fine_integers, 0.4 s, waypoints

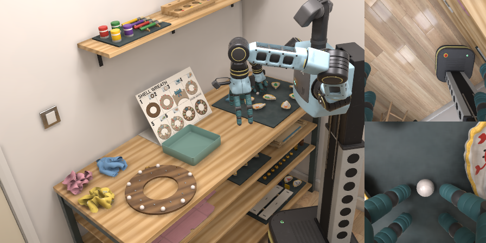R 128 -667 31, -12 -7 -99, 48 -88 0, 30, tips 18 -23 131, 19 23 131, -19 23 131, -19 -23 131. L 451 356 525, 0 0 -100, 0 -100 0, 112, tips 19 66 131, 19 -66 131, -19 -66 131, -19 66 131. Base. Camera 681 1535 1242, -2 -85 -53, -99 9 -10
12837,-66703,3085,30040,7610,-2019,2967,1840,-2291,13066,1857,2296,13114,-1857,2292,13099,-1857,-2310,13144,45142,35553,52477,31412,-1,-29,11170,1857,6610,13104,1857,-6613,13101,-1857,-6612,13102,-1857,6613,13101,0,0,0

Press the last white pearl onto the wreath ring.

12837,-66703,2485,30044,7632,-2176,2464,1840,-1891,13166,1857,1795,13110,-1857,1792,13099,-1857,-1710,13144,45195,35592,52447,31406,0,-17,11170,1857,6610,13104,1857,-6613,13101,-1857,-6612,13102,-1857,6612,13102,-66,-64,0
